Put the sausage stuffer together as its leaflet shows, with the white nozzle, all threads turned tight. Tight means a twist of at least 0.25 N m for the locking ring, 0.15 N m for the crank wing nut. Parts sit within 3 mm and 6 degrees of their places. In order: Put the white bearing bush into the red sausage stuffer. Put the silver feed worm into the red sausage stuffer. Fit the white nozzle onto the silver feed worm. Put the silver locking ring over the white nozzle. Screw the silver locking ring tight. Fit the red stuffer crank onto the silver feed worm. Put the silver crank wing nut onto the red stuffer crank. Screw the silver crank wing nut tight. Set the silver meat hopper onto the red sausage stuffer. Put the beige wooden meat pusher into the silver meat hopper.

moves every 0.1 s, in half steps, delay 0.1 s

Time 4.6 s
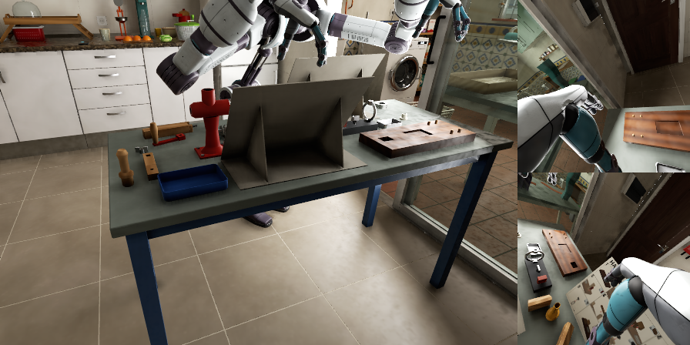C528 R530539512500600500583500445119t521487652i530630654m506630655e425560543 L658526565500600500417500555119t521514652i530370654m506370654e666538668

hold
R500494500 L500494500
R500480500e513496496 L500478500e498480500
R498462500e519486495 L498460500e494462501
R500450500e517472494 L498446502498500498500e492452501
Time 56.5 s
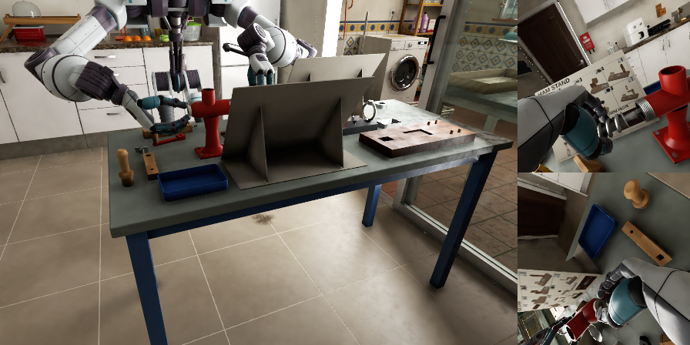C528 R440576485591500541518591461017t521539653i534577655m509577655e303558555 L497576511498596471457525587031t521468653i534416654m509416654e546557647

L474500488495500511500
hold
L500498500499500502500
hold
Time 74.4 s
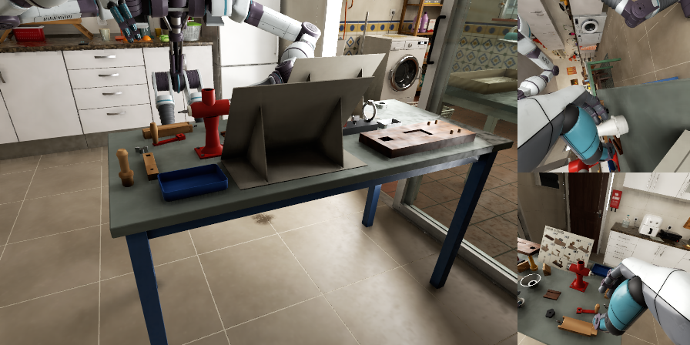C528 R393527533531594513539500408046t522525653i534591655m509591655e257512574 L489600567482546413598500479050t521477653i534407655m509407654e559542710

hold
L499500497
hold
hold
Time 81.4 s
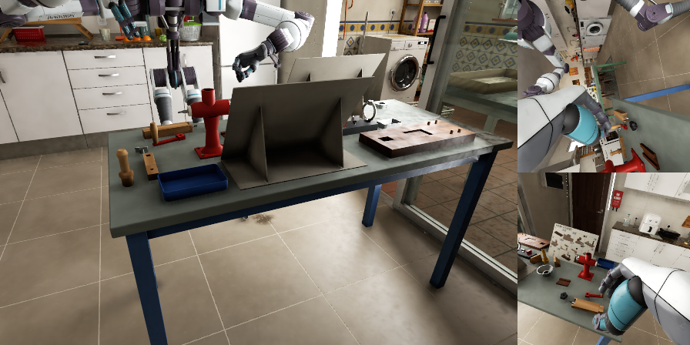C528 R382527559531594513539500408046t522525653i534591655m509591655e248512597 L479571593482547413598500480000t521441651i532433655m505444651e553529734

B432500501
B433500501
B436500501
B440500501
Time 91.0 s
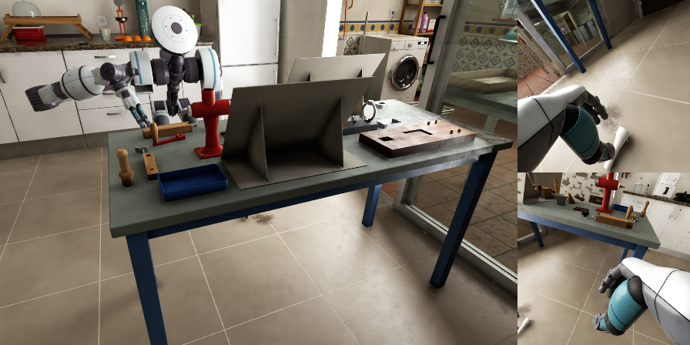C528 R363628609528594520539508408046t522525653i534591655m509591655e228611641 L471770673500599489401502513052t521478653i534406655m509406654e424703798

L508566519496432502500e518518451
L507564521496434502500e521516450
L503542515499458502500e513512467
L502516507502484501500e507504485
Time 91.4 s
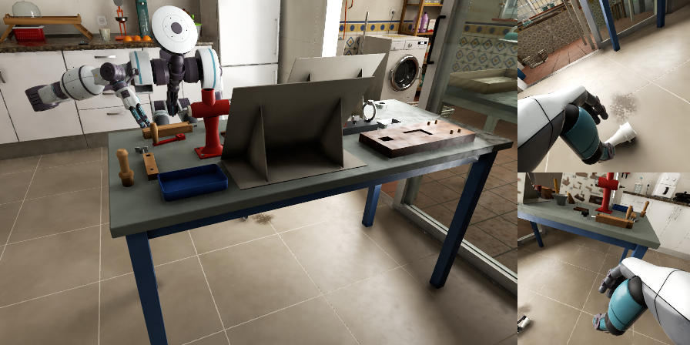C528 R363628609528594520539508408046t522525653i534591655m509591655e228611642 L472784676505599485406500466052t521478653i534406655m509406654e427707788

hold
hold
hold
hold
L507522498e525502494
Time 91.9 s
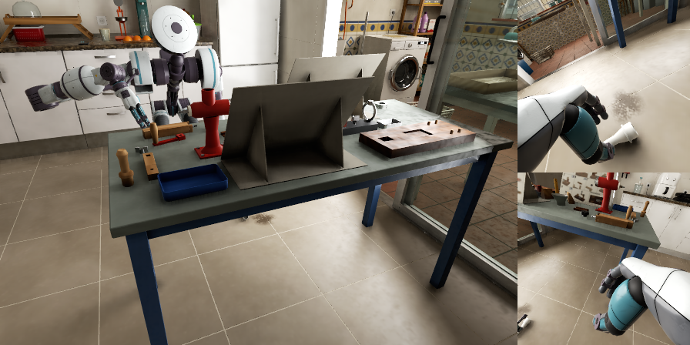C528 R363628609528594520539508408046t522525653i534591655m509591655e228611642 L472785677505599486407499463052t521478653i534406655m509406654e428707786

L509546495e545502487
L511554493e535504481
L506548492500500500500e512504479
L502538497e501504483
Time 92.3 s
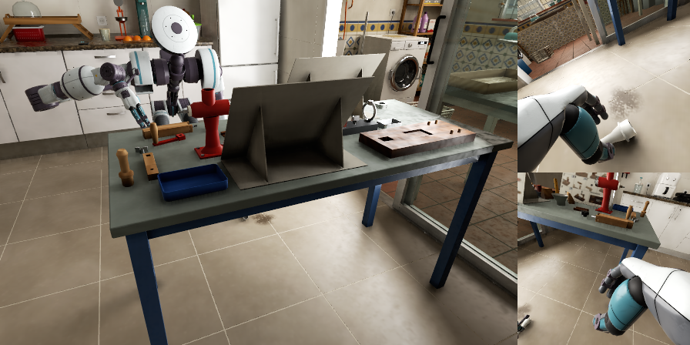C528 R363628609528594520539508408046t522525653i534591655m509591655e228611641 L474792676505599486407500463052t521478653i534406655m509406654e434708783

L501530498e499504489
L501526498e500504490
L500524497
L498514499
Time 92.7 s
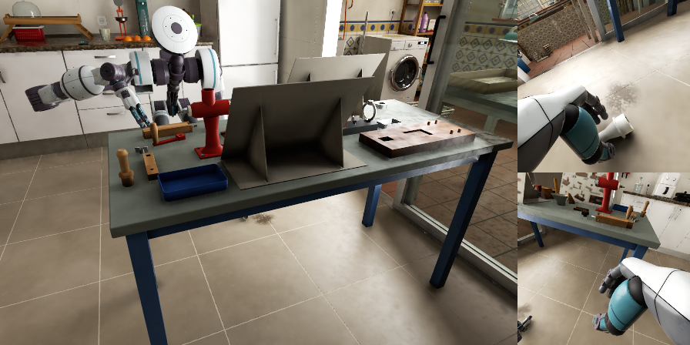C528 R363628609528594520539508408046t522525653i534591655m509591655e228611641 L474800675505599486407500463052t521478653i534406655m509406654e434709781

hold
hold
Lt500497500i500502500m500501500
Lt500494500i500505500m500504500
Lt500494500i500505500
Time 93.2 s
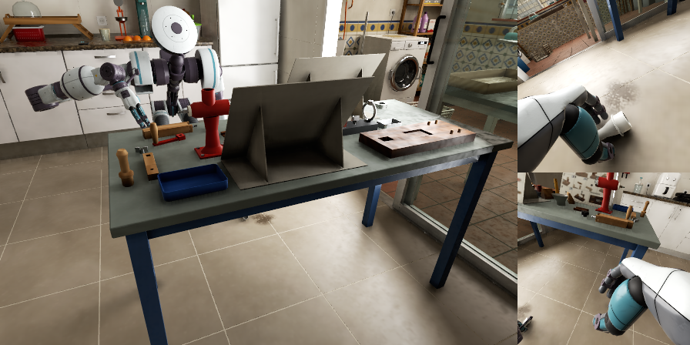C528 R363628609528594520539508408046t522525653i534591655m509591655e228611641 L474802675505599486407500463052t521478653i534406655m509406654e434709780

Lt500495500i500505500m500504500
Lt500496500i500505500m500504500
Lt500496500i500505500m500504500
Lt500496500i500505500m500504500
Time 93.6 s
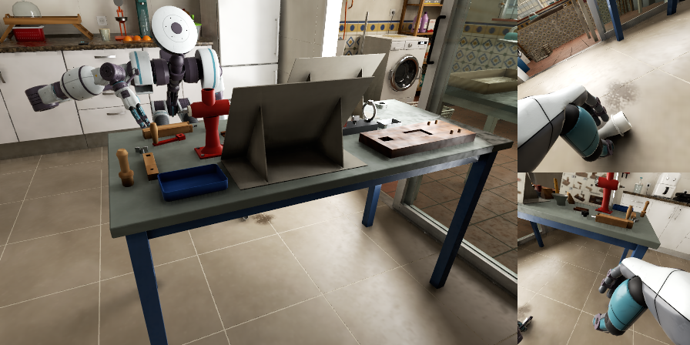C528 R363628609528594520539508408046t522525653i534591655m509591655e228611641 L474802675505599486407500463039t521471653i534412655m509411654e434709780

Lt500496500i500505500m500504500
Lt500496500i500505500m500504500
Lt500496500i500505500m500504501
Lt500496500i500505500m500504501
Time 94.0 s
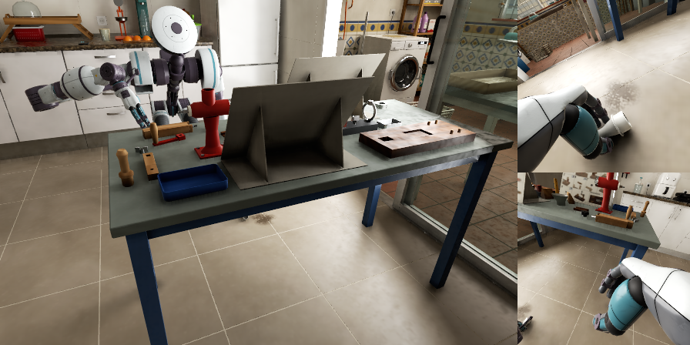C528 R363628609528594520539508408046t522525653i534591655m509591655e228611641 L474802675505599486407500463029t522467653i534419655m509416654e434709780

Lt500495500i500505500m500505500
Lt499500500i500501500m500506500
Lt500501500m501506500
Lm501505500
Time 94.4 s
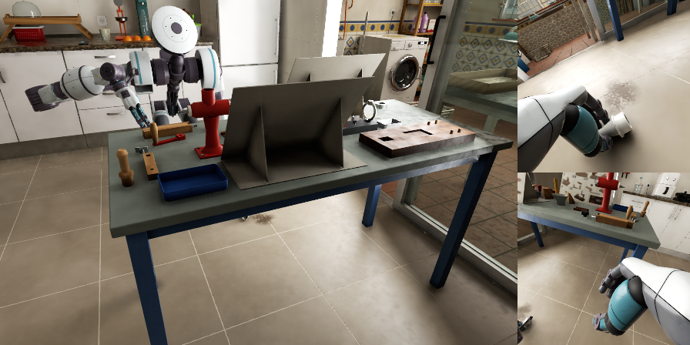C528 R363628609528594520539508408046t522525653i534591655m509591655e228611641 L474802675505599486407500463022t521464654i534422655m509421655e434709780

Lm500506500
Lt501492498i499504499m500503498
Lt502479494i499510497m499507496
Lt503468489i498515495m499512494
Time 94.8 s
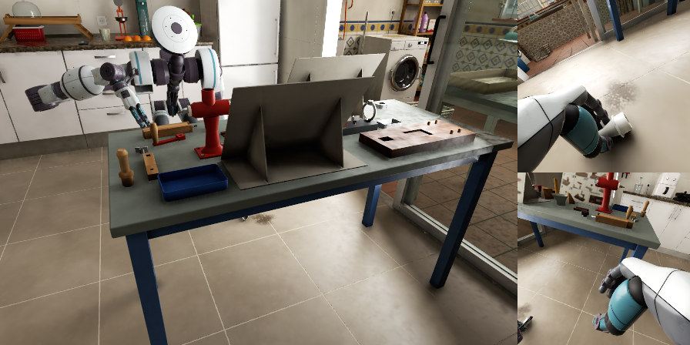C528 R363628609528594520539508408046t522525653i534591655m509591655e228611641 L474802675505599486407500463020t522465654i534423655m509427655e434709780

L500496500t503466487i498517494m499515493
L502474501
L503452502t503468488i497517494
L502444501e505494516
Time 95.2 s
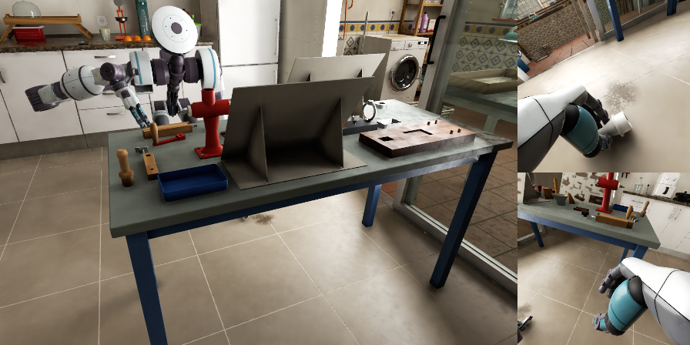C528 R363628609528594520539508408046t522525653i534591655m509591655e228611641 L474799675505599486407500463016t521461653i534424655m510426654e434709781

L501444498e507496513
L501444498e505496509
L500444500e503496510
L498442499e502498507
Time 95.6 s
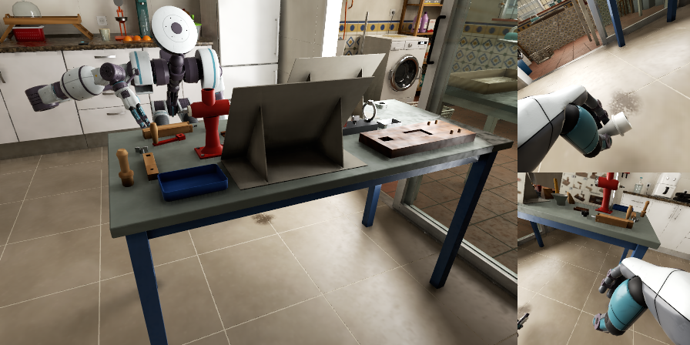C528 R363628609529594520539508408046t522525653i534591655m509591655e228611642 L475787675505599486407500463016t521461653i533424655m510426654e435707784

L498448499e502498507
L498468499e502500501
hold
L500500500
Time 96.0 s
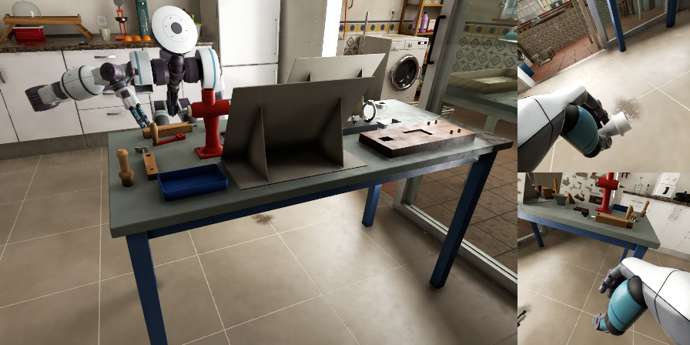C528 R363628609529594520539508408046t522525653i534591655m509591655e228611642 L474777675505599486407500463016t521461653i533424655m510426654e435707786

hold
L502494497500504500500
L512468479500522500500
L522438459500544500500e576482513
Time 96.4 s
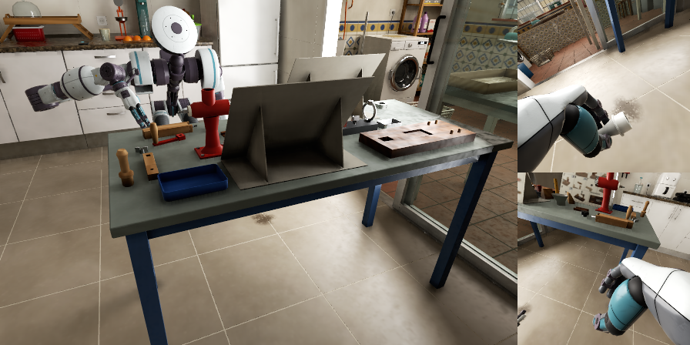C528 R363628609528594520539508408046t522525653i534591655m509591655e228611641 L475775674505599486406500466016t521462653i533424655m510426654e436707786

L527422450500554500500e601474517
L525420451499556502500e607470515
L527418452499558502500e610464515
L528414454499558502500e614456510
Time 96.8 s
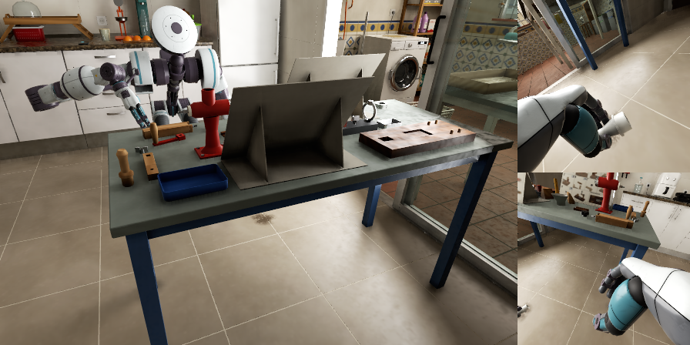C528 R363628609529594520539508408046t522525653i534591655m509591655e228611642 L480759664500599485400500505016t521461653i533424655m510426654e454702789

L530414455498556503500e618448505
L531414451498556503500e619442497
L529418447498558503500e618436488
L527420445498558503500e616432481
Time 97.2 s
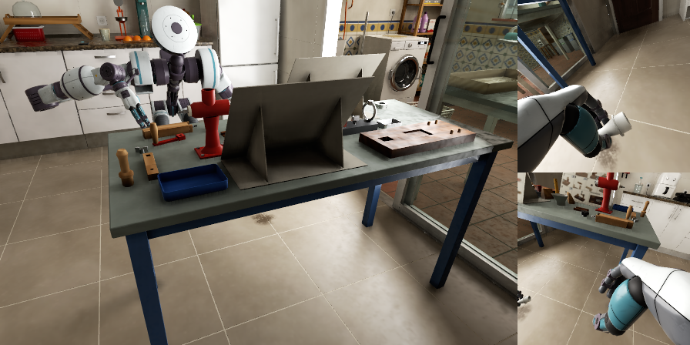C528 R363628609528594520539508408046t522525653i534591655m509591655e228611642 L486741653493599487411500545016t521461653i533424654m510426654e479692789

L528418448498556503500e612424476
L527414450498556503500e609416474
L523406454498552503500e601414472
L518400461498548503500e589416470
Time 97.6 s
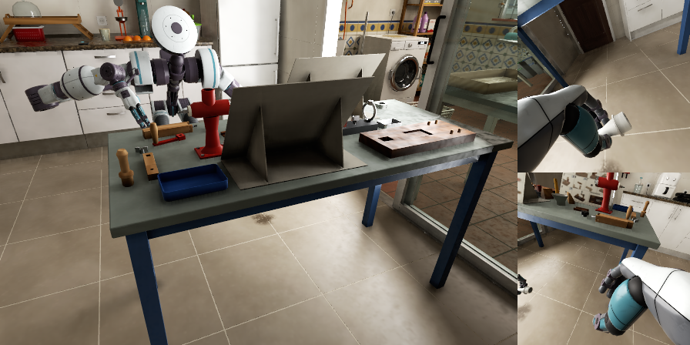C528 R363628609528594520539508408046t522525653i534591655m509591655e228611642 L491724642488599490437500578016t521461653i533424654m510426654e503677783

L513394470498538503500e574422474
L509390479499528502500
L504386488499518502500
L501384496500510503500
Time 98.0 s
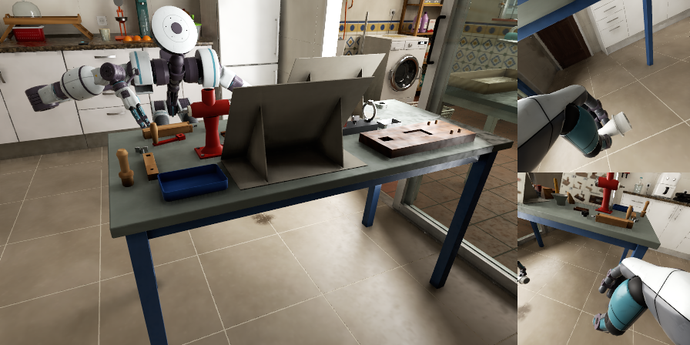C528 R363628609528594520539508408046t522525653i534591655m509591655e228611641 L493701637486599493459500591016t521461653i533424654m510426654e519661777

L496384502
L492384507
L488382506e530458475
L485382506
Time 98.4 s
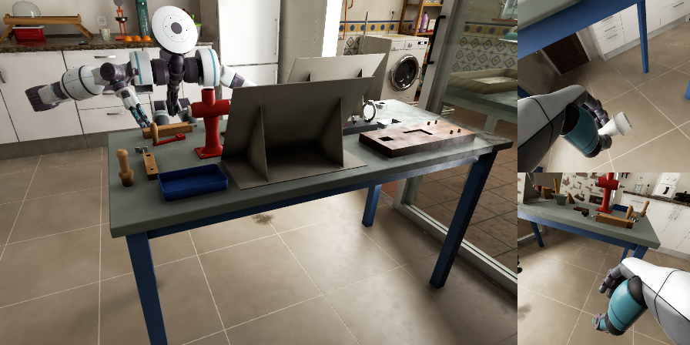C528 R363628609528594520539508408046t522525653i534591655m509591655e228611641 L492676638485599493461500592016t521462653i533424654m510426654e526651773

L485382503
L489382501
L492384501
L492386501
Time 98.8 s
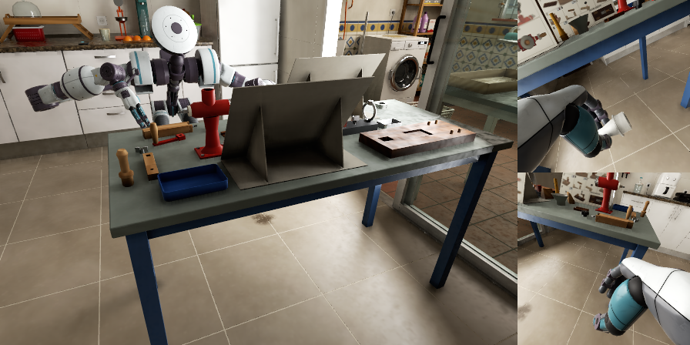C528 R363628609528594520539508408046t522525653i534591655m509591655e228611641 L489651638484599493461500592016t521462653i533424654m510426654e531644765

L490386503
L489384504
L489382504
L492388504
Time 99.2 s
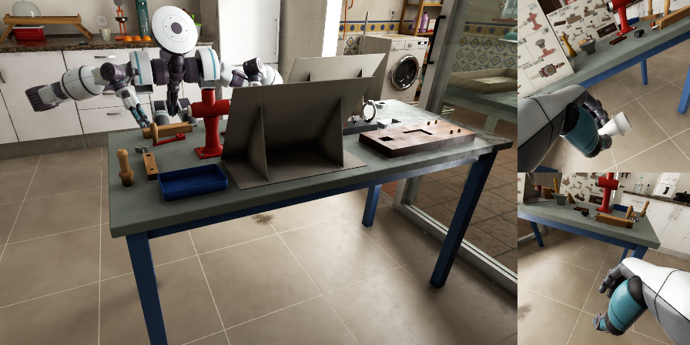C528 R363628609528594520539508408046t522525653i534591655m509591655e228612641 L487626639484599493461500592016t521462653i533424654m510426654e535637752

L496430502
L499476502
L500500500
hold
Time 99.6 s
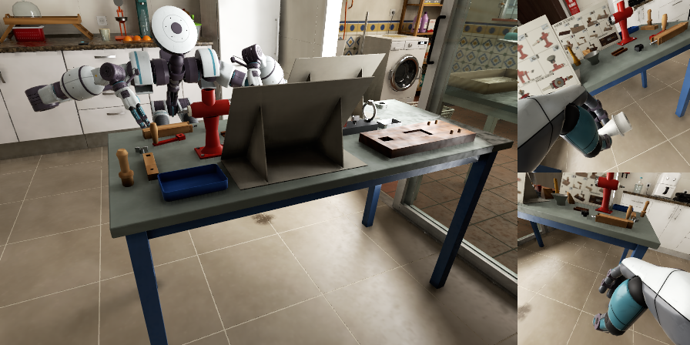C528 R363628609528594520539508408046t522525653i534591655m509591655e228611641 L486614640484599494461500592016t521462653i533424654m510426654e537631742

hold
hold
R500498500 L500496500
R500492500e503498500 L497492500e500490503
R500486500e504496498 L496484502e499482504
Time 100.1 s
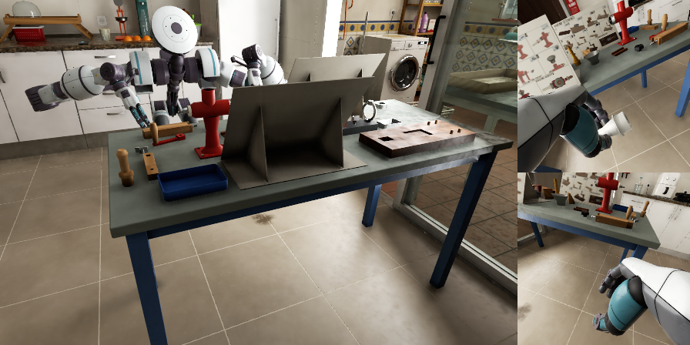C528 R363627609528594520539508408046t522525653i534591655m509591655e228611641 L486614640484599494461499592016t521462653i533424654m510426654e537631742

R500478500e506490499 L498476503e498476506
R499472502e504484501 L499470502e498472506
R499464502e504478501 L500464500498502499500e497464508
R499458502e506474499 L500458500e495458506
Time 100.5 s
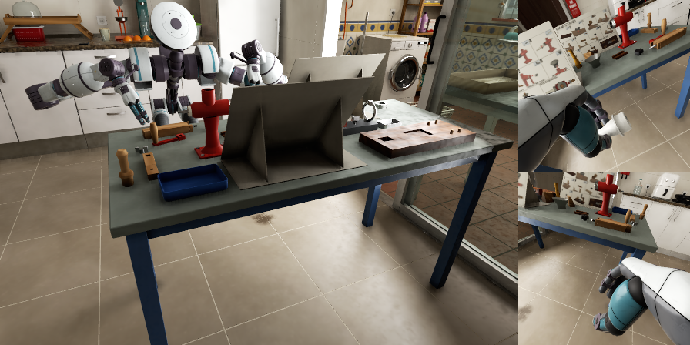C528 R363622609529594520539508408046t522525653i534591655m509591655e229609641 L485608640484599494461500592016t521462653i533424654m510426654e536626742

R500450500e508470499 L500450500e495454504
R500444500e508468499 L500444500e494450501
R500446500e507466501 L499446502e493450502
R500452500e505464504 L499450502e494452505
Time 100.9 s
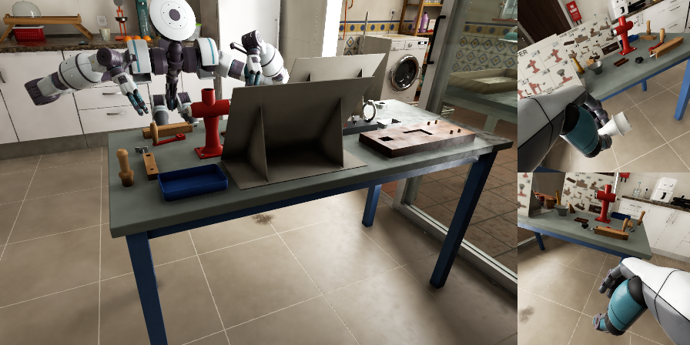C528 R363610609529594520539508408046t522525653i534591655m509591655e231603641 L485596640485599493462500592016t521462653i533424654m510426654e535616743

R500456500e502462507 L500456500e493454509
R500456500497500500500e502460507 L500456500e494452511
R500454500e504460505 L500456500e493452509
R500454500e504460505 L500454500497498500500e493454509
